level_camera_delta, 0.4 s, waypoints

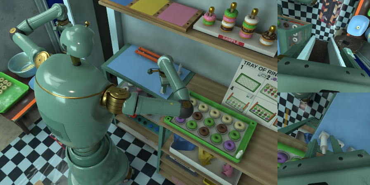R 117 1053 903, 0 100 0, -12 0 99, 40. L -503 936 1258, 0 100 0, -83 0 56, 110. Base. Camera 1105, -3 77 64, 100 3 0

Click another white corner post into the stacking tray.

R500500500500500500469 L500500500 B500500500
